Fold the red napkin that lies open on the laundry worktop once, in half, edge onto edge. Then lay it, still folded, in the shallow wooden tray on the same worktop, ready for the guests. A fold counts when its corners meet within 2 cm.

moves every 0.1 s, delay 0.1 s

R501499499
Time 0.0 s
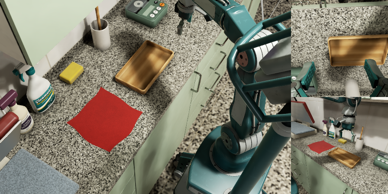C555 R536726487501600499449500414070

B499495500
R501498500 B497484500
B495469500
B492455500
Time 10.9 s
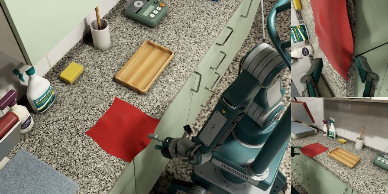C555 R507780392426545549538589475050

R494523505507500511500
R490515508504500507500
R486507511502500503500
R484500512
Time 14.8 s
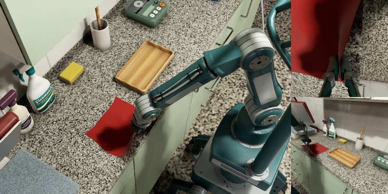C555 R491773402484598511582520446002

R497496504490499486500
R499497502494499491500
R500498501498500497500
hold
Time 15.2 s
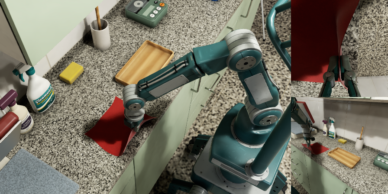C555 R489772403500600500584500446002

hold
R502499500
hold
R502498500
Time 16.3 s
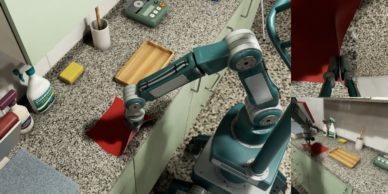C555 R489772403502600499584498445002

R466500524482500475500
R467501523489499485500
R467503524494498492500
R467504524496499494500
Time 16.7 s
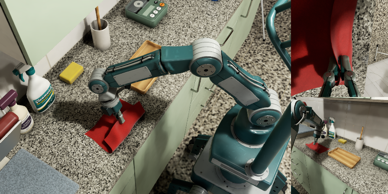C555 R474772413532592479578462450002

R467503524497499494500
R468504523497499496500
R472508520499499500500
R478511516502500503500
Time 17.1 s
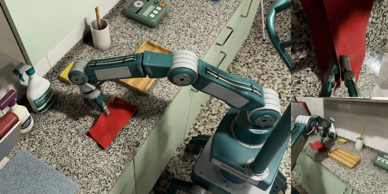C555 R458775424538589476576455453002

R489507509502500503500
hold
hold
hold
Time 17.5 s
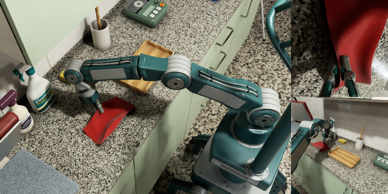C555 R454778426536591478577458452002

hold
hold
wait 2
R501498500500500500523
hold
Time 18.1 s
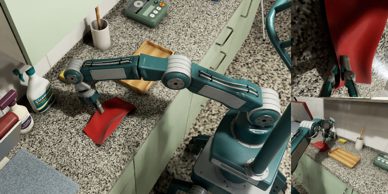C555 R454778426536591478577458452002

hold
hold
hold
hold
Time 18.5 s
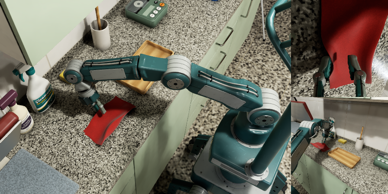C555 R454777426536591478577457452025

hold
hold
R501498501
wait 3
R498486503505501509500
R495476505510501516500
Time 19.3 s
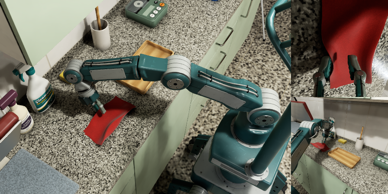C555 R454777426536590478577457452025

R501475502509495516500
R508482498506487513500
R513484495505482512500
R516486494505481511500
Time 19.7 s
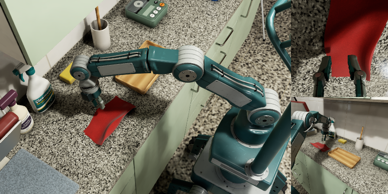C555 R454769427516598491588481456025

R517486493504480511500
R516487494504482510500
R510492497503489506500
R504496499
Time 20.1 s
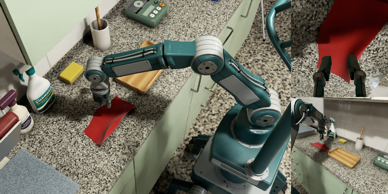C555 R461764424501600499598499483025

hold
hold
R502506498500488500525
R502513497500476500500
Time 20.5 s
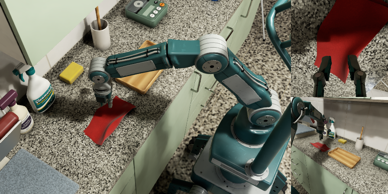C555 R461764424500600501599500488025

R502515496500473500500
R503515496500472500500
R503515497500472500500
R502516498500474500500
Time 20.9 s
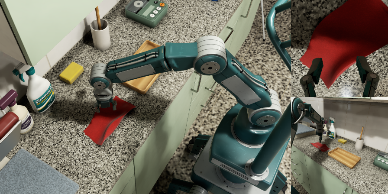C555 R462770422500600500597500525050

R501517498500481500500
R502519498500490500500
R502521499500496501500
R502521500
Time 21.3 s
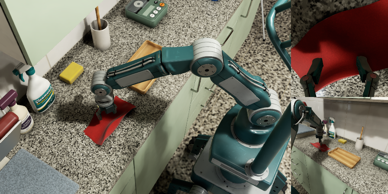C555 R462780421500600500585500552050

R501512501500500500500
hold
hold
hold
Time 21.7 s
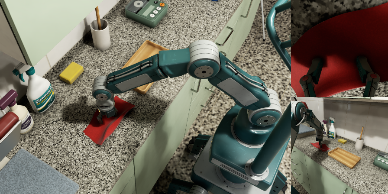C555 R462784421500600500585500553050

R506501497500507500500
R511501493500515500500
R513501491499518500500
R513501492499518500500
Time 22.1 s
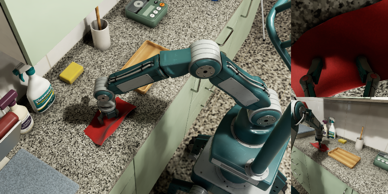C555 R464784420500600501590500543050

R513501492500518500500
R513501491500518500500
R513501491499518500500
R514501491499518499500
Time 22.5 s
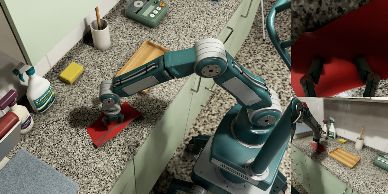C555 R469784416499600500598501518050

R514501491500519499500
R513501491500519499500
R513501492500518499500
R514501492500518500500
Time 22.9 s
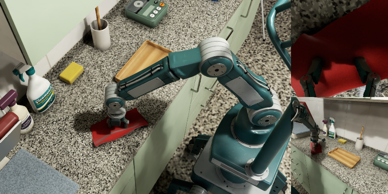C555 R474784412500600500599501488050

R513501492499518500500
R513501491499518499500
R513501491500518499500
R513501492500517499500
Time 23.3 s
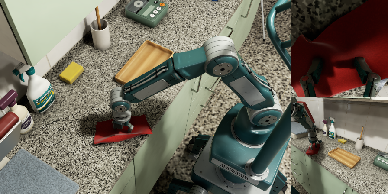C555 R478784409499600500594501465050

R509501495499511499500
R505498498
R506484500500501500500
R509469500502502502500
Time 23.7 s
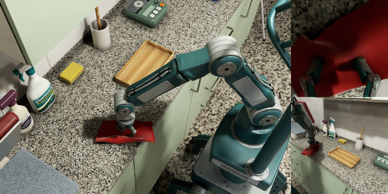C555 R481784407500600500587500450050

R515468500505505506500
R521477499508508511500
R525483499510509513500
R527484499511509513500
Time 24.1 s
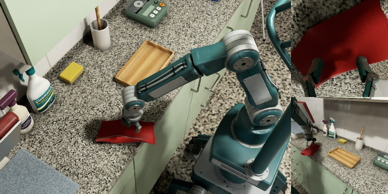C555 R487773406490599508583512445050

R527484499510509512500
R528484498510509513500
R528484499510509513500
R526485499510508512500
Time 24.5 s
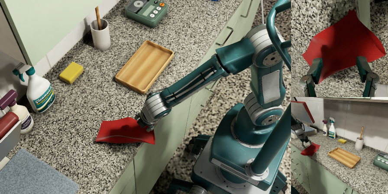C555 R500766406471592528568540438050

R515490500506505507500
R505496500
R501499501500501500500
hold
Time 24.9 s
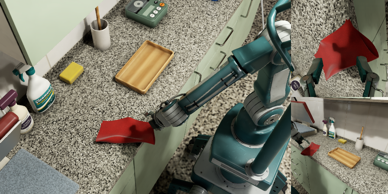C555 R505763405465586536560550438050

hold
hold
hold
R505505498506500505500
R509512495511500509500
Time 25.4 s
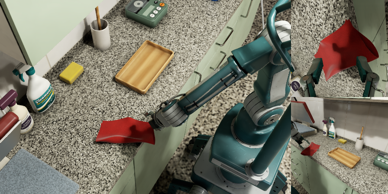C555 R506764405463584539558554439050

R510514493513500511500
R510513493512500512500
R510513493512500512500
R510514494513501512500
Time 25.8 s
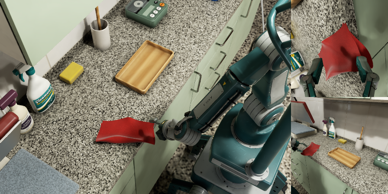C555 R509770402451570552549572450050

R508516495513501512500
R506519496512500512500
R503524499512500512500
R501527502512500512500
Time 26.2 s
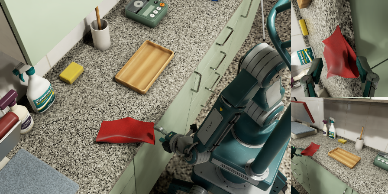C555 R512778400440548564534587465050

R496523506509500509500
R492515511506500506500
R489507515503500503500
R487500516
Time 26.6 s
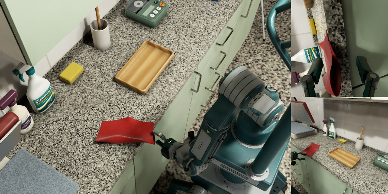C555 R509787403435533569523595477050

R489493513
R493487509
R497483505
R500483502
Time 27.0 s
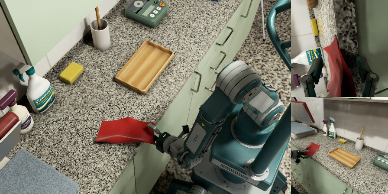C555 R505784408435532569523595477050

R502489500
R501495500
hold
hold
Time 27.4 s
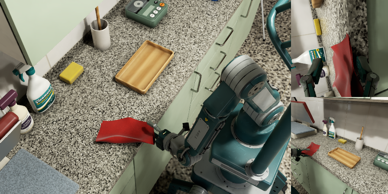C555 R505780408435533569523595477050

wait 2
R501499501500500500460
R501499501500500500460
R501498500500500500460
R501498500500500500460
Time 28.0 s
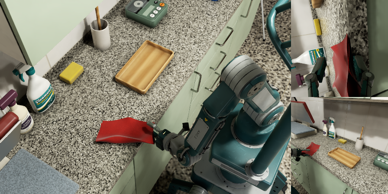C555 R505781408435533569523594477035

hold
R501499501
hold
hold
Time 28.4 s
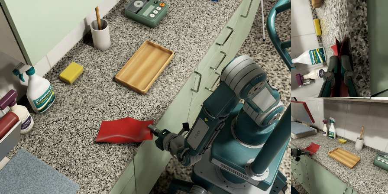C555 R505781408435533569523595477002

hold
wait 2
R497494506494498495500
R492489512489496489500
R491486515487496487500
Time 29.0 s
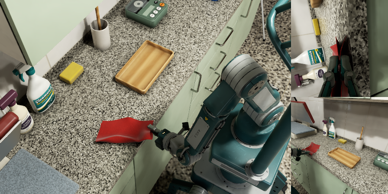C555 R503779410436540565528592472002

R491487515487496486500
R491488515487496486500
R491488515487496487500
R491489515488494486500
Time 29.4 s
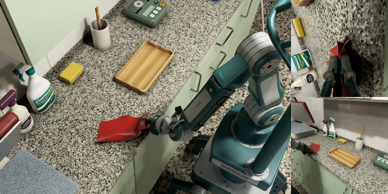C555 R499775416442562554546579459002

R490490516489493486500
R490491516491493487500
R491492515492492488500
R492493515492492488500
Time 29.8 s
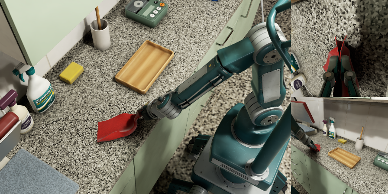C555 R495772422453580537565560453002

R492493516492493488500
R491494516492492487500
R491494517491491486500
R490494519492490487500
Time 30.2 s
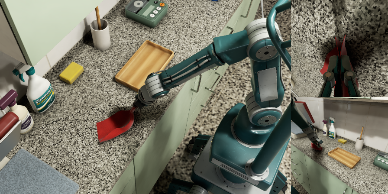C555 R490769429466592522580540455002

R487494524494487489500
R484495530496485491500
R483496535498483493500
R483497537499482494500
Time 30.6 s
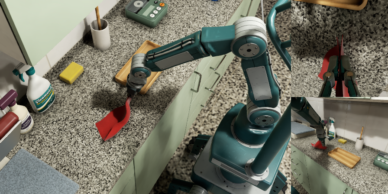C555 R484767439480598508592521467002

R483497537499482494500
R486497537499482495500
R494498538500483496500
R504499537500485497500
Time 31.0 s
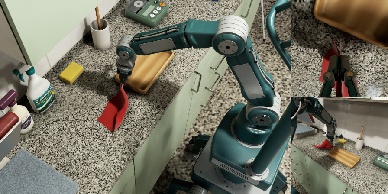C555 R476766456488599501599512493002

R514499535500488498500
R521499535501490500500
R524500534501491500500
R524500533500492500500
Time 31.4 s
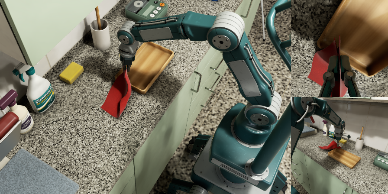C555 R480767471491600499599509513002

R522500532500493500500
R521501531501496500500
R520501529
R520501528
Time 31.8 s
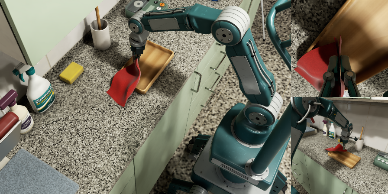C555 R491768487491600498597509522002

R520501528
R519502528
R519503528
R519506525500499502500
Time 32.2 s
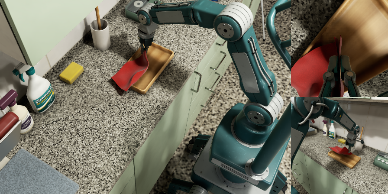C555 R498769498491600498597509522002

R516510517498499509500
R513513511497500514500
R512515508497500515500
R510513505497500513500
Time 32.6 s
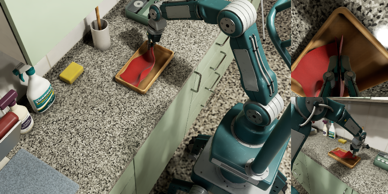C555 R504774506480598495595521523002

R506506502
R502500500500500502500
hold
hold
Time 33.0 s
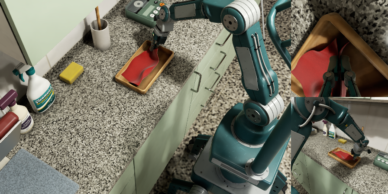C555 R507778508468595492592532522002

hold
hold
R500499499
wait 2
R501499500500500500521
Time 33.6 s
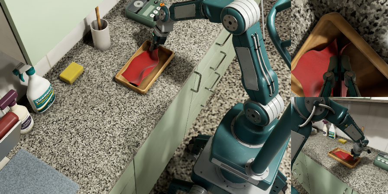C555 R506778508469595492592532522002

hold
hold
R501498499
hold
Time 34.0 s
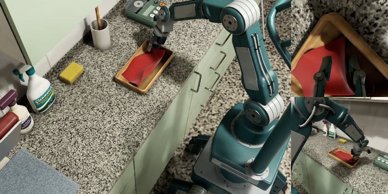C555 R506778508469595492592532522023

hold
R501498500
R503491500
R505481501
R507476501
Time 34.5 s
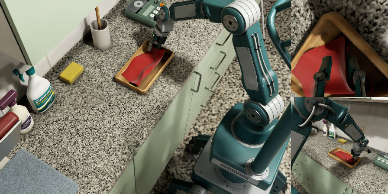C555 R507777508469595492592532522023

R507476501
R507476501
R507476501
R505484501
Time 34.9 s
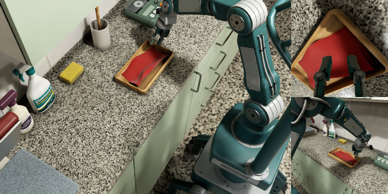C555 R509766508469595493592532522023

R502493500
hold
hold
R502491499501507498540
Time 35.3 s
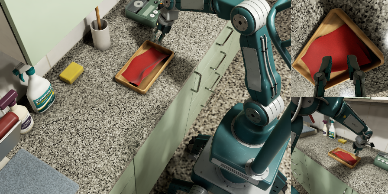C555 R510763509469595493592532522023

R503483499503513495540
R504479499503515493540
R504479499503515493535
R503479499503515493500
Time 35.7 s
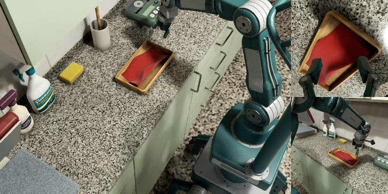C555 R512755508477597503597523503068

R504479499503515493500
R504480499503515493500
R504480499503515493500
R504480499503515493500
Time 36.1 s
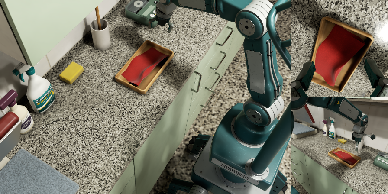C555 R513748508487599510598514484070

R504480499503515494500
R504480499503515493500
R504479499503515493500
R504480499503515493500
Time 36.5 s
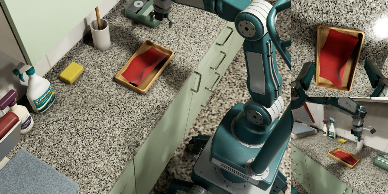C555 R514738508503598517591505460070

R504481499503514494500
R503488499501508496500
hold
hold
